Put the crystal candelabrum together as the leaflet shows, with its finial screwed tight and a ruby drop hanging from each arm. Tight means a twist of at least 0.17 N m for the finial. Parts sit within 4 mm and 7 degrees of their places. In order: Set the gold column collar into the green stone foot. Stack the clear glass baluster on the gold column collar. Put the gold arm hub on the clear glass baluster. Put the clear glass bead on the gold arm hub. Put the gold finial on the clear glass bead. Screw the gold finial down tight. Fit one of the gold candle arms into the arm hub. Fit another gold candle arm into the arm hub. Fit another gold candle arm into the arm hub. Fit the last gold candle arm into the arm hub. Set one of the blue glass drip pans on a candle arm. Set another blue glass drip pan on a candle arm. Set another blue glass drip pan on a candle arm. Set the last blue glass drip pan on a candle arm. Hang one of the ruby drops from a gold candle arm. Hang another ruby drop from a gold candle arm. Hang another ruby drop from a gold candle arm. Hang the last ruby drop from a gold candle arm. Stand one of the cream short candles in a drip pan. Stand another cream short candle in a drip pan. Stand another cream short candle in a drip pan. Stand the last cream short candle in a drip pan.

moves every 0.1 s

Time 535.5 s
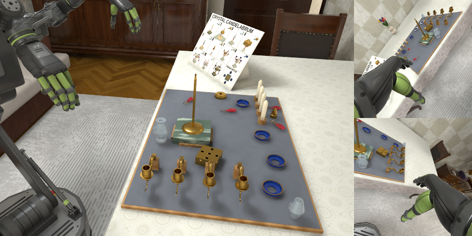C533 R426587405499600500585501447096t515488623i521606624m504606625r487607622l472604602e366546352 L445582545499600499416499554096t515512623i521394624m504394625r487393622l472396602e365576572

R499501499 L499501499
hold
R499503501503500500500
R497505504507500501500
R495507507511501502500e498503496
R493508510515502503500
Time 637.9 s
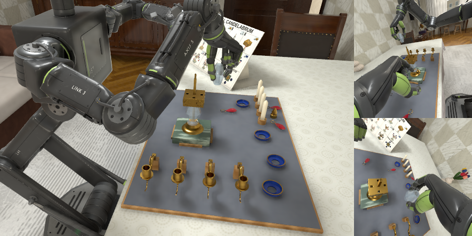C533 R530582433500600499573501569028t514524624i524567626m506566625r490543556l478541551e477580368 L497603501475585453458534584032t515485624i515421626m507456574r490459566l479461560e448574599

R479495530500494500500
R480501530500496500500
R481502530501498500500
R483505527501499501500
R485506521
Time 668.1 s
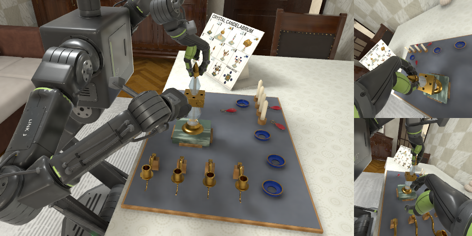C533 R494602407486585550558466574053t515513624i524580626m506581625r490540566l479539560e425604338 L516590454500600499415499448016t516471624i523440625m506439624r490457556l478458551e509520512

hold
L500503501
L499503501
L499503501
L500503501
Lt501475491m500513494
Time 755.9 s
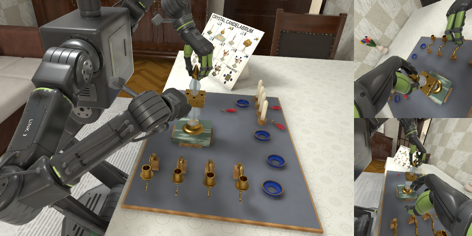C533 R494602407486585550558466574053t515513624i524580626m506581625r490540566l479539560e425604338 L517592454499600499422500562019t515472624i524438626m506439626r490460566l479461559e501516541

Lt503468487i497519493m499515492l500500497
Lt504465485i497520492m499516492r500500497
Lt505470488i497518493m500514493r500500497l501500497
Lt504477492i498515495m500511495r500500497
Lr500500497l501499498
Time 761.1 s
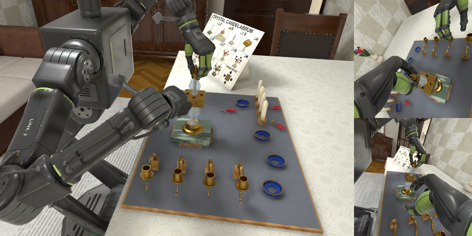C533 R494601407486585550558466574053t515513624i524580626m506581625r490540566l479539560e426603337 L517592455498600500436499577015t515470623i523438626m506442625r490457556l478458551e503520546

L498503500
Lt503467485m500509495
hold
hold
hold
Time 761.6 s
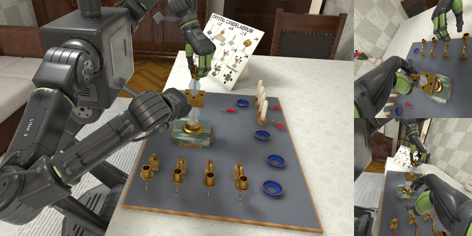C533 R494602408486585550558466574053t515513624i524580626m506581625r490540566l479539560e425604338 L517592455499600499438500579014t515470623i524438626m506443624r490457556l478458551e503521547

hold
hold
hold
hold
hold
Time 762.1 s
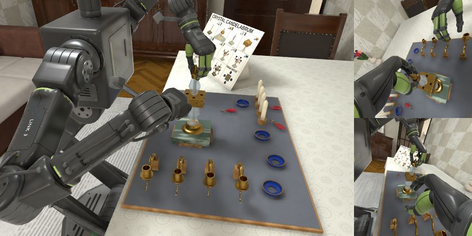C533 R494602408486585550558466574053t515513624i524580626m506581625r490540566l479539560e425604338 L517592455499600499438500579014t515470623i524438626m506443624r490457556l478458551e503521547

hold
hold
hold
hold
hold
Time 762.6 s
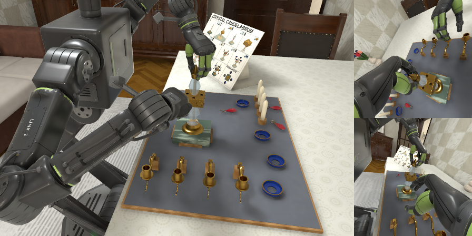C533 R494602408486585550558466574053t515513624i524580626m506581625r490540566l479539560e425604338 L517592455499600499438500579014t515470623i524438626m506443624r490457556l478458551e503521547

hold
hold
hold
Lt504467486i496523490m499508496
hold
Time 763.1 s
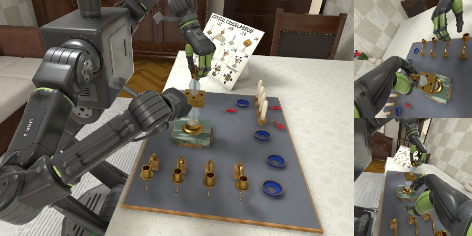C533 R494601408486585551558466574053t515513624i524580626m506581625r490540566l479539560e426604338 L517592455499600500438499579014t515470623i524438626m506442624r490457556l478458551e503521547

hold
hold
L498502500501507500500
L497503499500513500500
L497501500500510501500
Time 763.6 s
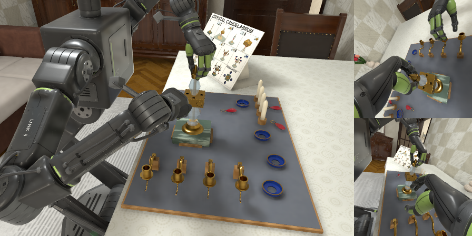C533 R494602408486585550558466574053t515513624i524581626m506581625r490540566l479539560e425604338 L517592454499600500446500584014t515470624i523438626m505443624r490457556l478458551e504523548

L497502500
hold
hold
L497502500500501500500
hold
Lt501467486m500507497
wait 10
Lt500467486i497525489m500506498
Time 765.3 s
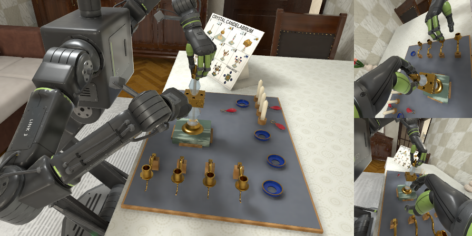C533 R494602408486585550558466574053t515513624i524581626m506581625r490540566l479539560e425604338 L517592454499600499448500586014t516470624i523438626m505443624r490457556l478458551e505524549

hold
L497502500
L498504500500505500500m501508496
L499503501501512501500
L500504501500511500500e503507506
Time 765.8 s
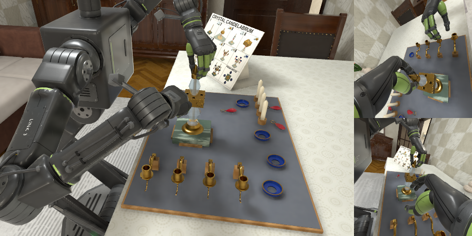C533 R494600407486585550558466574053t515513624i524581626m506581625r490540566l479539560e426603337 L517592454498600500455499589015t515470624i517438626m506443625r490457556l478458551e506526550

hold
L498502501500502500500t498467485m500506497
hold
hold
hold
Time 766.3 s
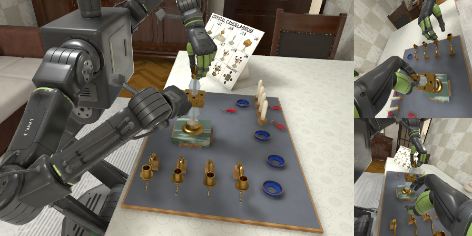C533 R494601407487585550558466574053t515513624i524581626m506581625r490540566l479539560e426604337 L517592454499600499460500592015t516471624i517438626m505443625r490457556l478458551e506527551

Lt497467485i503525489
hold
Lt496468486m500508496
hold
hold
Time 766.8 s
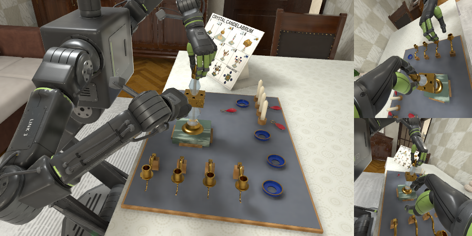C533 R494602408486585550558466574053t515513624i524581626m506581625r490540566l479539560e425604338 L517592454499600499459500591015t515470624i520437626m505443625r490457556l478458551e506527551

hold
hold
Lt496467485i499524489m500506497
hold
hold
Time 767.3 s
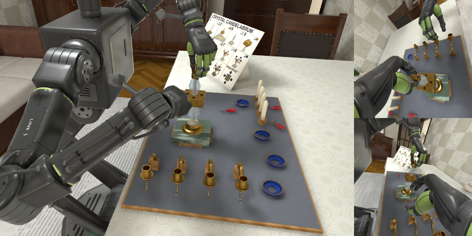C533 R494600407486585550558466574053t515513624i524581626m506581625r490540566l479539560e426603337 L517591454499600500459499591015t514470624i523438626m505443625r490457556l478458551e506527551

Li497523490
Lt504470488i496525490m500506498
Lt513485494i498518493m500512493
Li498516494m499516492
Lt511487494i497515494m498518491
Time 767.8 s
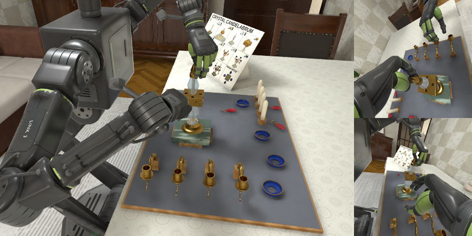C533 R494602407486585551558465574053t515513624i524581626m506581625r490540566l479539560e425604338 L518591453499600499460501592000t507448616i521448624m506443625r490457556l478458551e506527551

L496504506i498516493
Lt511485493i498516493
Lt510484493m500519490
Li494513494
Lt510484492i495514494m499520489
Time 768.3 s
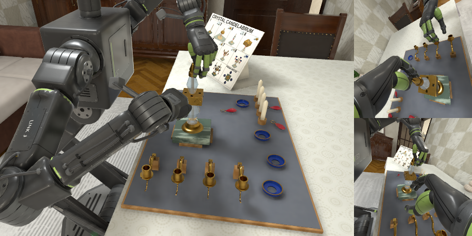C533 R494602407486585551558466574053t515513624i524581626m506581625r490540566l479539560e425604338 L518591453499600499460501592000t509448617i525452624m506443626r490457556l478458551e506527551

Lt509484491m498521489
Lt509483491
Lt509486493i495512495
Lt508491496i497510496m497518491
Lt507494498i496508497m497516492
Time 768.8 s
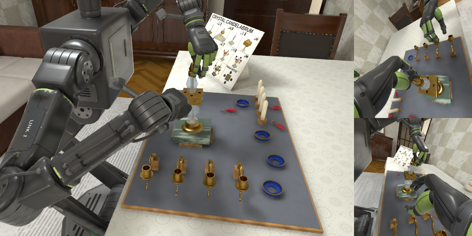C533 R494602407486585551558466574053t515513624i524581626m506581625r490540566l479539560e425604338 L518591453499600498460501592000t510448618i526454624m508444627r490457556l478458551e506527551

L496506505t506496499i495506498m497515493
L497506504t506497500
L498506504t506498500m498514494
L498506504t506498500i499506498
L498506504t506499500m498513494
